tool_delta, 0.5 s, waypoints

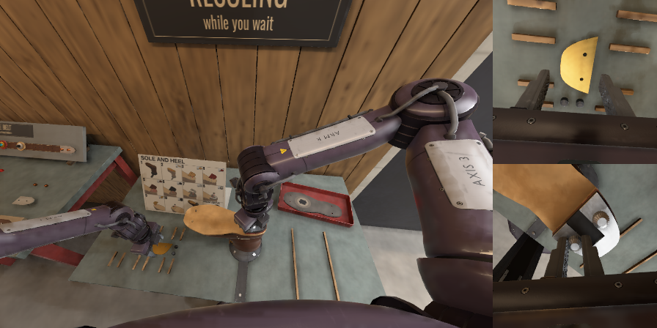R 23 528 215, 1 100 0, 73 0 69, 16. L -381 749 217, 0 100 0, 9 0 100, 62. Base. Camera 799, 0 74 68, 100 0 0

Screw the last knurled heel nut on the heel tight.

R501499500501501423511 L500500500 B500500500
